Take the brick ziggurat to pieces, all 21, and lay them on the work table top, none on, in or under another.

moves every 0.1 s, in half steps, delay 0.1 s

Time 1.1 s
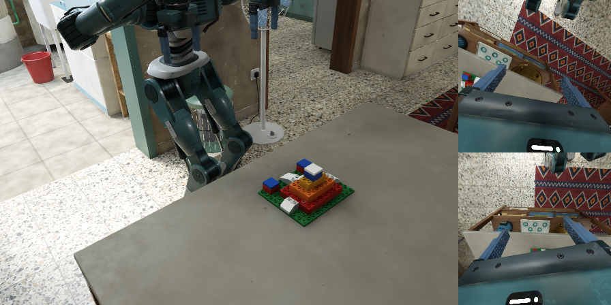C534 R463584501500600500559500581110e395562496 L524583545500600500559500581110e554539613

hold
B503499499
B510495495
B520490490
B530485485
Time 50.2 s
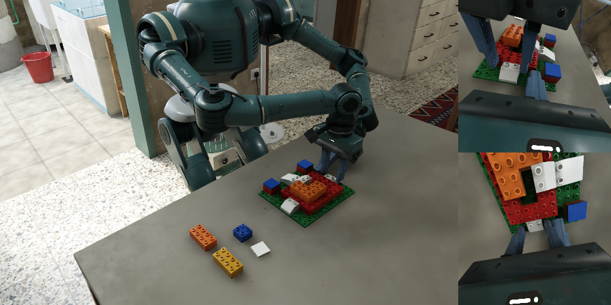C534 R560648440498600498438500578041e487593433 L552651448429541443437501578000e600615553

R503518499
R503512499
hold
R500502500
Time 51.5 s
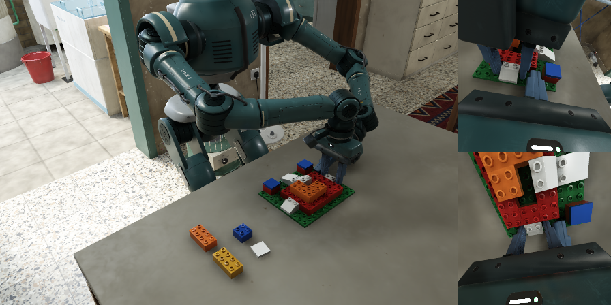C534 R560652440498600498438501578036e487595434 L552651448429541443437501578000e600615553

hold
hold
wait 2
R500500500504500502500
R501498498506500505500
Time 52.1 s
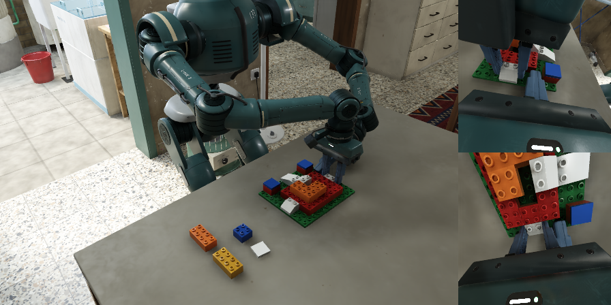C534 R560652440498600498438501578031e487595434 L552651448429541443437501578000e600615553

R501498498509500509500
R501496498508500511500
R501496498505500512500
R502496501505500512500
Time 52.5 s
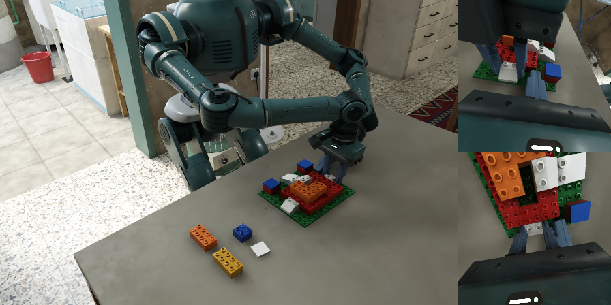C534 R560651440492600503438492578031e490595435 L552651448429541443437501578000e600615553

R502494501505500512500
R502492501504500509500
R502490501504500506500
R502488501502500505500
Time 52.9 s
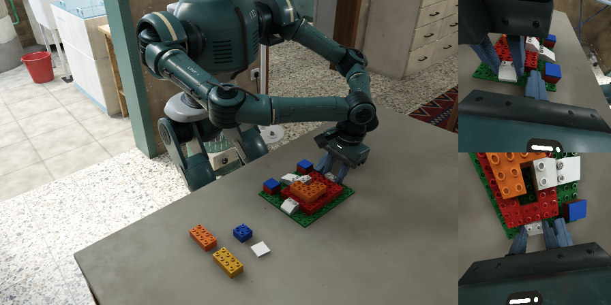C534 R561650440484599507439485578031e494594439 L552651448429541443437501578000e600615553

R502490501
R500492500
hold
R501500498
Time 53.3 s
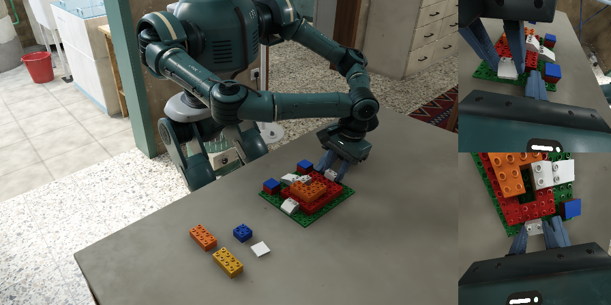C534 R561648440483598507439484578031e496592439 L552651448429541443437501578000e600615553

R501502498502500501500
hold
hold
R500474500
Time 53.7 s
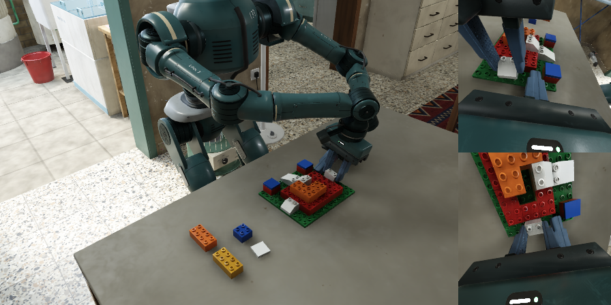C534 R561648440482598508439483577031e496592439 L552651448429541443437501578000e600615553

R496450498
R475450487499500497500
R449470476497500496500
R427488467498500495500
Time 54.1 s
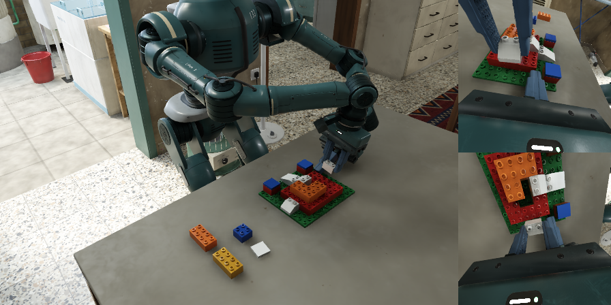C534 R557639438484598507439485578031e493589436 L552651448429541443437501578000e600615553

R417500464498500495500 L503514504
R414506463498500495500 L502500505
R414506463497500496500 L504484506
R412506462498500495500 L504466500
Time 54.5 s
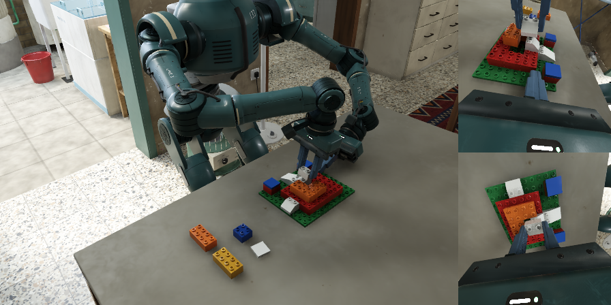C534 R539639431488599504438489578031e474590426 L553651449429542443438500578000e600614553

R410506461498500495500 L501460494
R412508462498500495500 L502472479
R413506460498500495500 L505482464
R415504459498500495500 L505488455
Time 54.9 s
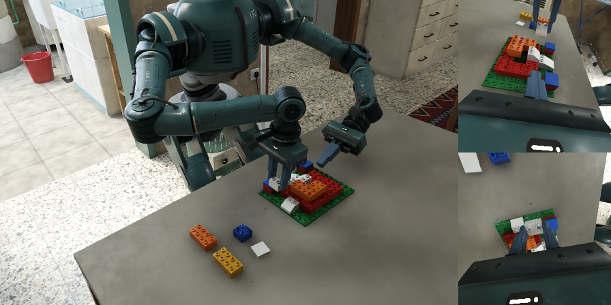C534 R520640422493600503438494578031e452591421 L553644446430543443438501578000e602611552

R414502458498500495500e405486505 L504492453
R412504457496500494500 L502498456
R413510460 L501504467
R422524467497500496500 L499512479
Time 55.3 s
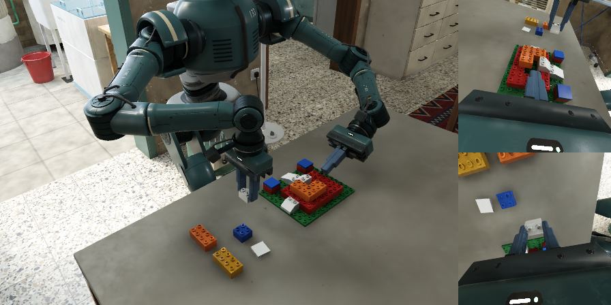C534 R504640414497600501437498578031e431589422 L554642437429543444438501578000e599610543

R439536475497500496500 L501512489
R464546486 L499510497
R489548495
R499538497
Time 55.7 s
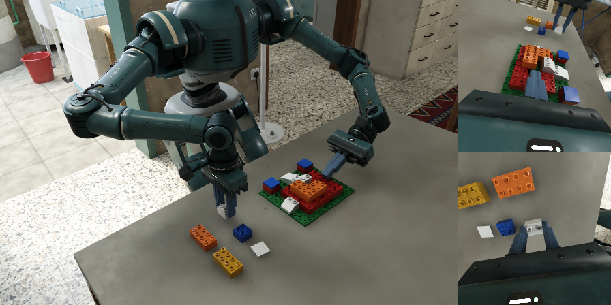C534 R491649409500600499437500578031e418589426 L554645434430543443438501578000e597611540

R501526498
hold
R500504500
hold
hold
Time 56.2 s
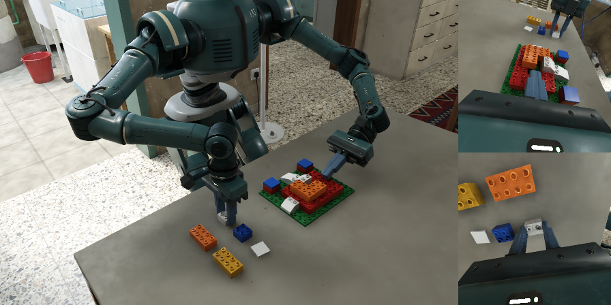C534 R491653408499600499437501578031e418591426 L554645435430543443438501578000e597611540

R500502500501500498515
R500502500501500498514
R500502500
hold
hold
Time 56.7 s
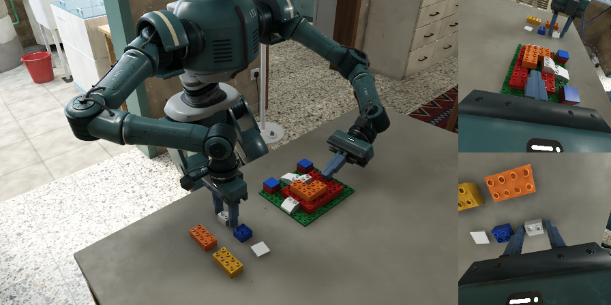C534 R491653408500600499437501578045e418591426 L554645434430543443438501578000e597611540

hold
hold
hold
R500498500
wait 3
R497472501 L498504499
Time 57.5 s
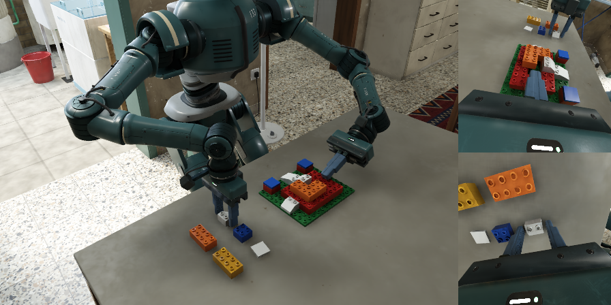C534 R491653408500600499437501578045e418591426 L554645434430543443438501578000e597611540

R501444503500500500532 L497508501
R517436506 L499508502
R538446513 L500508500
R565464518 L500508500
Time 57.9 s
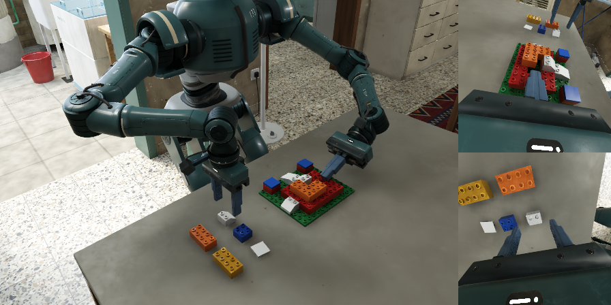C534 R492644409500600499437501578060e418588425 L554646435430543443438501578000e597612540

R583482522e579502477 L500506500
R593494525 L500508500
R596496527 L499510502
R598494528
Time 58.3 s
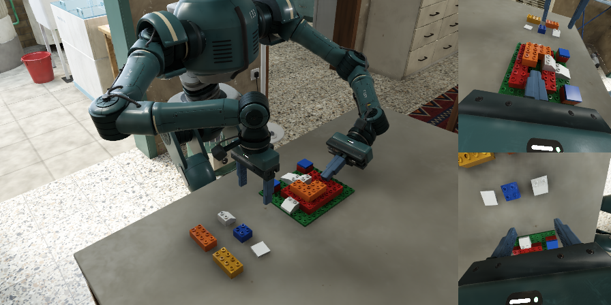C534 R511639415500600499437501578077e434589421 L554646435429542443438501578000e596612540

R599494526 L499514502
R599496526
R596502527 L499516502
R569516519
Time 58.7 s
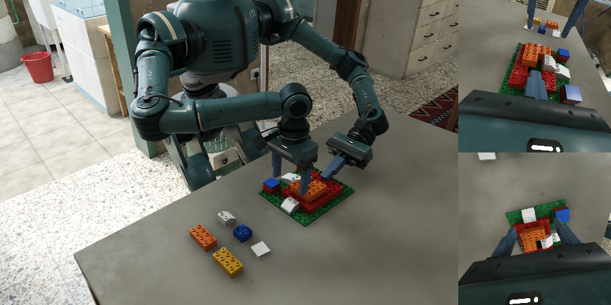C534 R532637421500600499437500578077e455590421 L554646435429542443438501578000e596613540

R537530510 L499518502
R513534502
R502532501500500500500
R498528499
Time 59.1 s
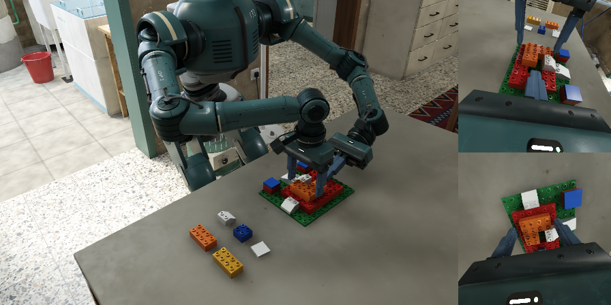C534 R539643423500600499437501578077e465592423 L554646435429541443438501578000e596613540

R499524497
R499514497
R501506498
hold
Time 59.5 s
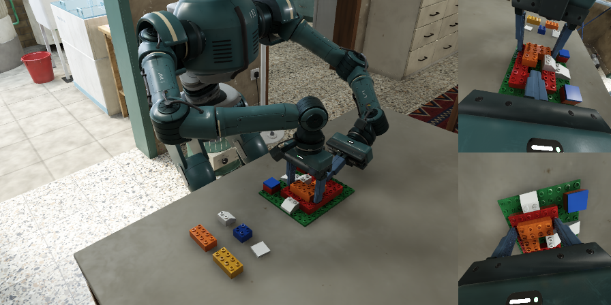C534 R539647423500600499438501578077e464594424 L554646435429541443438501578000e596613540

hold
R501502503500500500493
R500502504500500500460
R501502503500500500460
R501500498500500500460
